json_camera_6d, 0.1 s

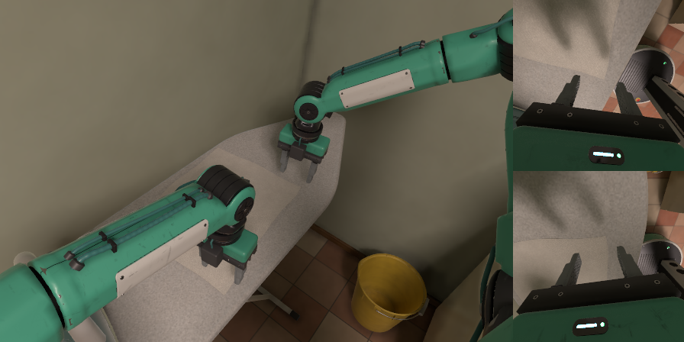R 103 3 857, -8 72 69, 88 38 -29, 62. L -65 185 640, -8 72 69, 88 38 -29, 62. Camera 1524, 6 -73 -69
{"right": {"position": [0.103, 0.003, 0.857], "rotation": [0.470, -0.584, 0.662, 0.879, 0.379, -0.290], "gripper": 0.062}, "left": {"position": [-0.065, 0.185, 0.640], "rotation": [0.472, -0.580, 0.664, 0.878, 0.379, -0.293], "gripper": 0.062}}

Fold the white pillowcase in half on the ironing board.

{"right": {"position": [0.103, 0.009, 0.862], "rotation": [0.508, -0.567, 0.649, 0.858, 0.403, -0.319], "gripper": 0.062}, "left": {"position": [-0.065, 0.193, 0.648], "rotation": [0.510, -0.563, 0.650, 0.856, 0.404, -0.323], "gripper": 0.062}}
